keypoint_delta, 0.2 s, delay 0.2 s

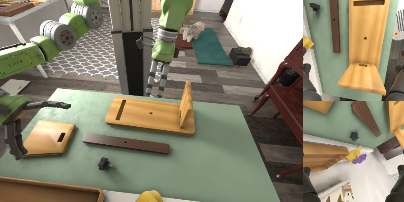R -320 414 232, 73 63 -27, 60 -39 71, 126, tips 18 -96 131, 18 96 133, -18 96 133, -18 -96 133. L 31 335 398, -14 97 -19, 13 20 97, 126, tips 18 93 134, 18 -93 134, -18 -93 134, -18 93 134. Base. Camera 572, 3 74 67, 100 -4 0

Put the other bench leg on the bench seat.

R492505498482516514459556547t500502502i500499501m500499501r500501501 L500500500t500500500i500500500m500499500r500500500 B500500500
